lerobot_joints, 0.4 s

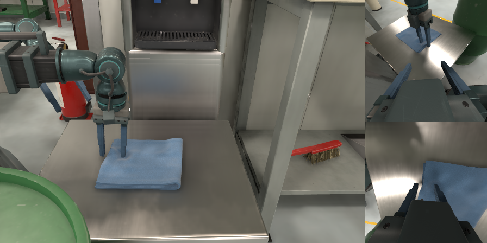R joints 40 21 27 0 -94 -85, 383 -443 449, -5 5 -100, 71 -70 -8, 42. L joints -38 7 14 43 -61 -63, 381 -274 533, 0 -77 -64, -100 0 0, 80. Torso joints 197. Camera 56 -971 909, 64 57 -52, 68 -74 3
{"right_j1.pos": 39.5, "right_j2.pos": 21.5, "right_j3.pos": 27.0, "right_j4.pos": 0.4, "right_j5.pos": -94.4, "right_j6.pos": -84.6, "right_grip.pos": 52, "left_j1.pos": -38.5, "left_j2.pos": 7.1, "left_j3.pos": 14.2, "left_j4.pos": 42.8, "left_j5.pos": -61.4, "left_j6.pos": -62.9, "left_grip.pos": 100, "t1.pos": 196.6}

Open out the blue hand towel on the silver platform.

{"right_j1.pos": 39.6, "right_j2.pos": 22.3, "right_j3.pos": 27.8, "right_j4.pos": 0.4, "right_j5.pos": -94.8, "right_j6.pos": -84.6, "right_grip.pos": 45, "left_j1.pos": -38.5, "left_j2.pos": 7.2, "left_j3.pos": 14.3, "left_j4.pos": 42.9, "left_j5.pos": -61.4, "left_j6.pos": -63.0, "left_grip.pos": 100, "t1.pos": 196.0}
